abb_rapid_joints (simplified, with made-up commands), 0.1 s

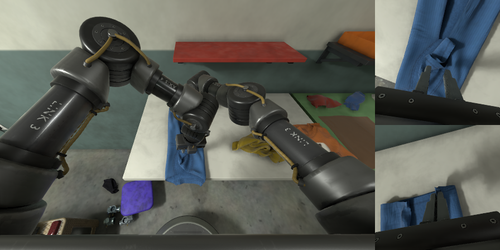R joints 84 -9 -107 31 -52 -11 -49, 776 -35 842, 54 2 -84, 2 -100 0, 2. L joints 107 -12 -119 106 -66 2 33, 440 0 869, 18 13 -98, 15 -98 -10, 28. Torso joints 698. Base. Head 0 49. Camera 129 0 1391, 66 0 -75, 0 -100 0
T_ROB_R: MoveAbsJ [83.9,-8.9,-107.0,31.1,-51.5,-11.1,-49.1], v10, fine, tool0;
T_ROB_R: g_MoveTo 2.4;
T_ROB_L: MoveAbsJ [107.1,-11.8,-118.8,105.7,-65.8,1.5,33.1], v10, fine, tool0;
T_ROB_L: g_MoveTo 27.6;
Set_torso [697.6];
Set_base [0.0,0.0,0.0];
Set_head [-0.1,48.6];

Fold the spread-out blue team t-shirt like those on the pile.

T_ROB_R: MoveAbsJ [84.9,-6.3,-106.5,35.4,-52.0,-12.1,-48.4], v200, fine, tool0;
T_ROB_R: g_MoveTo 0.7;
T_ROB_L: MoveAbsJ [106.8,-12.2,-119.4,106.5,-65.5,-0.4,32.3], v40, fine, tool0;
Set_base [0.1,0.0,0.0];
